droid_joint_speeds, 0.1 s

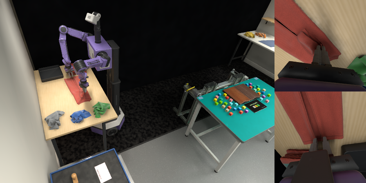R joints 119 17 19 121 -71 -30 -8, 353 -187 857, -9 0 -100, 100 0 -9, 20. L joints 110 27 30 135 51 49 -45, 279 152 860, 0 0 -100, -61 79 0, 4. Torso joints 840. Base. Camera 563 1729 2219, -39 -65 -65, -89 46 8

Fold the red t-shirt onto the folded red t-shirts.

[0.00, 0.00, 0.00, 0.00, 0.00, 0.00, 0.00, 0.79, 0.07, 0.03, 0.02, 0.01, 0.11, 0.00, -0.05, 0.99, 0.000, 0.000, 0.000, 0.00]
